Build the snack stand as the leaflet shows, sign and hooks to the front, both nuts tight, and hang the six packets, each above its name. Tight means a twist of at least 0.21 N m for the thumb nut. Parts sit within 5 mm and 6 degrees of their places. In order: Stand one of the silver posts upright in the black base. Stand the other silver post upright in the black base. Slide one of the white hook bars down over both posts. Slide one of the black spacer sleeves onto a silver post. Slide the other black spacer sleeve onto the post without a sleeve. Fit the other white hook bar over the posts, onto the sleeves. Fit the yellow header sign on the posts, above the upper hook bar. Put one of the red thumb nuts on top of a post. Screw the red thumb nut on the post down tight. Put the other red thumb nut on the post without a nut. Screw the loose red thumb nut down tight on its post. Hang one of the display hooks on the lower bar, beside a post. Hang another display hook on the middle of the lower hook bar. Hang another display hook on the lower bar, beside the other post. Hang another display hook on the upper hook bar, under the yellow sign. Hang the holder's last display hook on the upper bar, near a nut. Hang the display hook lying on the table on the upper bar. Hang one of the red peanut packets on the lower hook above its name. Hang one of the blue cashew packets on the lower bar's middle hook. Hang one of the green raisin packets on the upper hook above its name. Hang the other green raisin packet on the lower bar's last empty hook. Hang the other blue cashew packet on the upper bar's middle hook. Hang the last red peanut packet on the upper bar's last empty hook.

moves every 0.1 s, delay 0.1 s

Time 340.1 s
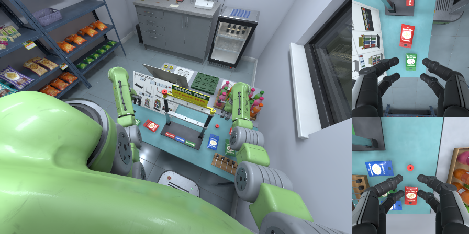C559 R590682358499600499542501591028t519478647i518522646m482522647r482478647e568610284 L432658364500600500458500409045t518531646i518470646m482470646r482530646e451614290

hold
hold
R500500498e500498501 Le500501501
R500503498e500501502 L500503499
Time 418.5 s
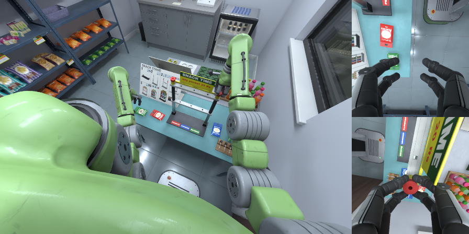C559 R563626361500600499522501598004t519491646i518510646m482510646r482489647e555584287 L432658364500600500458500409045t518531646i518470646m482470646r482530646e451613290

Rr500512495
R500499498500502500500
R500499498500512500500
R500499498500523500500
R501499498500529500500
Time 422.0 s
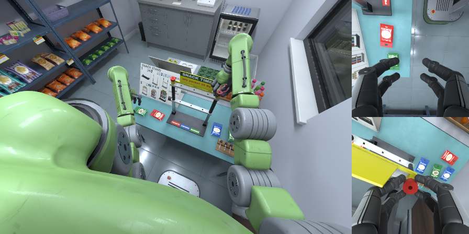C559 R563625361499600500600501503019t519482646i518518646m482517647r482481647e555578286 L432657364500600500458500409045t518531646i518470646m482470646r482530646e451613290

R500498498501490500500
R500499498501473500500
R501499498500460500500t500501500
R501500498500455500500
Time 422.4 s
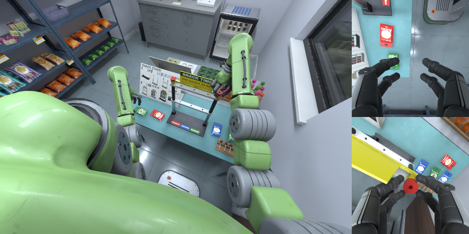C559 R563625361500600501598500520023t518480646i518519646m482519647r482481647e555580286 L432657364500600500458500409045t518531646i518470646m482470646r482530646e451613290

R501499499500455500500
R501500498500456500500
R501498498500456500500
R501499498500455500500e501501502
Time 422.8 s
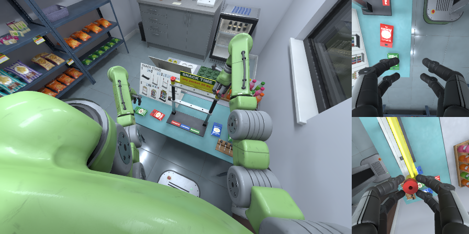C559 R563625361500600500565500576022t518481646i518519646m482519647r482481647e555582286 L432657364500600500458500409045t518531646i518470646m482470646r482530646e451613290

R500499498500465500500e501498502
R500500498500482500500
hold
hold
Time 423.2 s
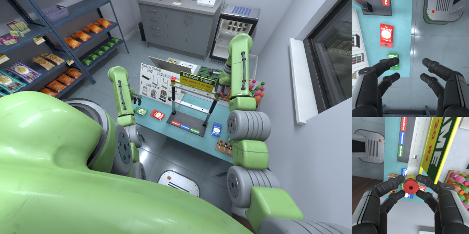C559 R563625361500600500523500597022t518481646i518519646m482519647r482481647e555583287 L432658364500600500458500409045t518531646i518470646m482470646r482530646e451613290

R501499498
Rt500504500i500496500m500495500r500506500
R501500498
Rt500504500i500496500m500495500r500506500
R500500498t500504500i500496500m500495499r500506499
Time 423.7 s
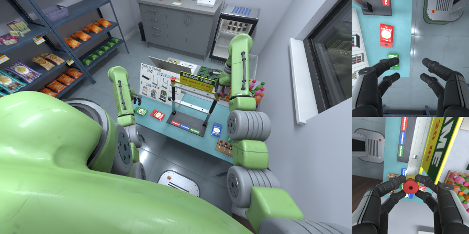C559 R563626361500600500522500597016t518484646i518516646m482516647r482485647e555583287 L432658364500600500458500409045t518531646i518470646m482470646r482530646e451613290

R500500498500507500500t500504501i500496501m500495500r500506500
R500500498500518500500t500499500i500495500m500499500r500506500
R500500499500527500500t500501500i500499500m500499500r500501500
R500500499500530500500t500505498i500494497m500493497r500505497
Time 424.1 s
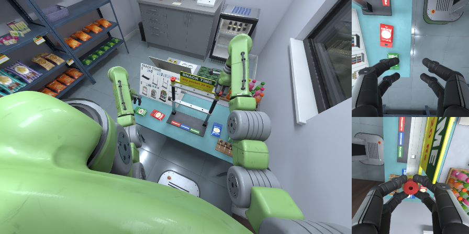C559 R563626361500600500534501594010t518487647i518513647m482513647r482490647e555583286 L432658364500600500458500409045t518531646i518470646m482470646r482530646e451613290

R500499498500530500500t500510497i500489495m500487495r500511495
R501498498500530500500t500512495i500486493m500484493r500514493e501497500
R501498498501530500500r500514494
R501498498501529500500i500487494
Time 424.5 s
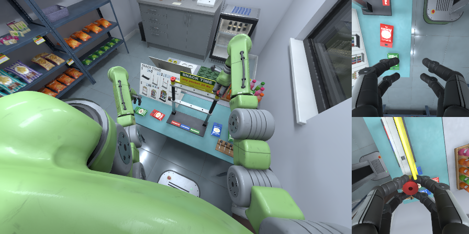C559 R563626361500600499571501571003t519491646i518510645m482509645r482493646e555580286 L432657364500600500458500409045t518531646i518470646m482470646r482530646e451613290

R501498498500529500500i500487495
R501498498500530500500
R501497498501530500500
R501497498501529500500
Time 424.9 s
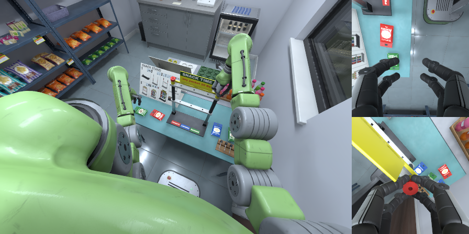C559 R563626361499600499594501534001t519492645i518509645m482508645r482493646e555577285 L432657363500600500458500409045t518531646i518470646m482470646r482530646e451613290

R501498498500523500500
R501498498500512500500e500494502 Le500504503
hold
hold
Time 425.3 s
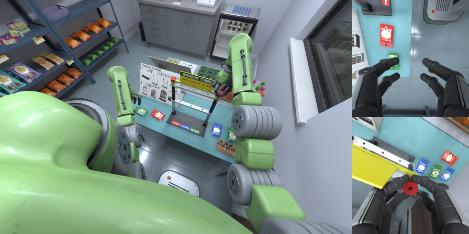C559 R563626361499600500600501503001t519492645i518509646m482508645r482493646e555574285 L432657363500600500458500409045t518531646i518470646m482470646r482530646e451614290

hold
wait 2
R500497497
hold
hold
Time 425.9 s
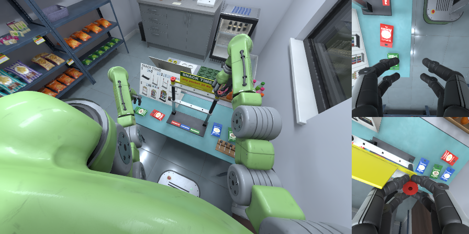C559 R563626361499600500600501503001t519492645i518509646m482508645r482493646e555575285 L432658363500600500458500409045t518531646i518470646m482470646r482530646e451614290

R501497498
hold
Rm500488495
Rt499503498i500493496m500493497r500508496
Rt499495500i500503499m500503500r500497499
Rt499490501i500509501m500510501r500489500
Rt500490501i500510501m500511501r500488500
Rt500492501i500510501m500511501r500489501
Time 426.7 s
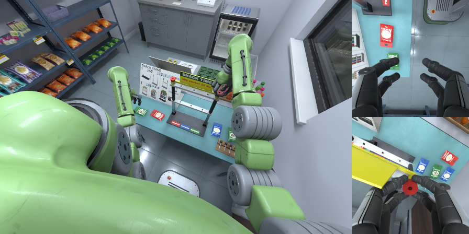C559 R563626361499600500600501503009t519487646i518512645m482511646r482489646e555574284 L432658363500600500458500409045t518531646i518470646m482470646r482530646e451614290

Rt500497501i500505501m500505501r500494501
Rt500500501i500501500m500501500r500499500
R500500498500497500500t500501500m500499500r500501500e500504502
R500499498500482500500
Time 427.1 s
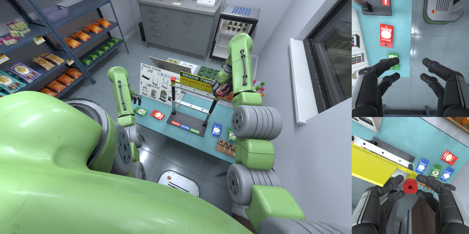C559 R563625361499600500600501503024t518480647i518520647m482520647r482479647e555574285 L432658364500600500458500409045t518531646i518470646m482470646r482530646e451614291

R500499498500465500500
R501499498500456500500
R500500498500455500500
R500500498500455500500
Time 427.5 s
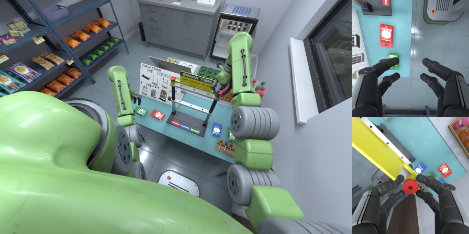C559 R563625361500600500590500544023t518481647i518520646m482519647r482480646e555576285 L432657364500600500458500409045t518531646i518470646m482470646r482530646e451614291

R500500498500455501500
R500499498500455501500
R501499498500459500500
R501499498500474500500
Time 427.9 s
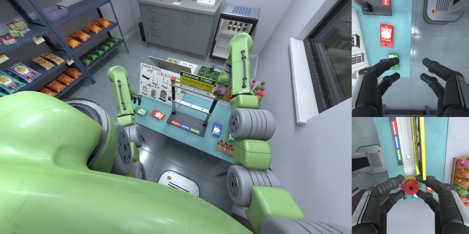C559 R563625361499600499544501590023t518481647i518520646m482519647r482480646e555580286 L432657364500600500458500409045t518531646i518470646m482470646r482530646e451614291

R501499498500490500500
hold
hold
R500500498
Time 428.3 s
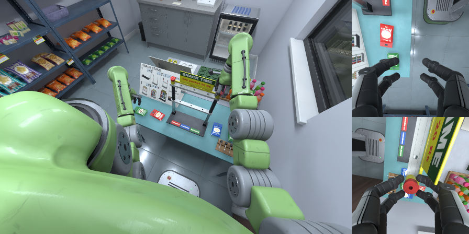C559 R563625361500600499522501598023t518481647i518520646m482519647r482480646e555581286 L432657364500600500458500409045t518531646i518470646m482470646r482530646e451614291

hold
Rt500505500i500495500m500495500r500504500
hold
Rt500505500m500495500r500504500
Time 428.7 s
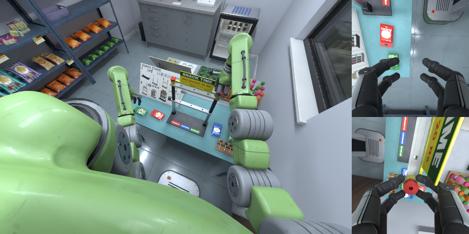C559 R563625361500600499522501597018t518483647i518517646m482517647r482482646e555581286 L432657364500600500458500409045t518531646i518470646m482470646r482530646e451614291

Rt500505500i500495500m500495500r500505500
Rt500505500i500495500m500495500
Rt500505500i500495500m500495500r500505500
Rt500501500i500501500m500499500r500502500
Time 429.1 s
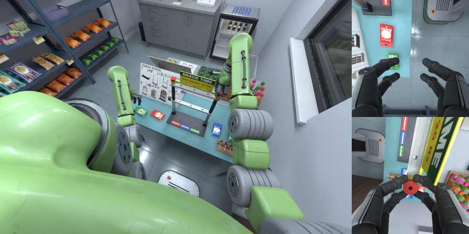C559 R563625361500600499522501597008t519489647i518513647m482513647r482487647e555581286 L432657364500600500458500409045t518531646i518470646m482470646r482530646e451614291

Rt500504498i500494497m500494497r500506497
Rt500507496i500488494m500488494r500511495
Rt500508496i500486494m500486494r500512495
Rt500506497i500490496m500490496r500509496
hold
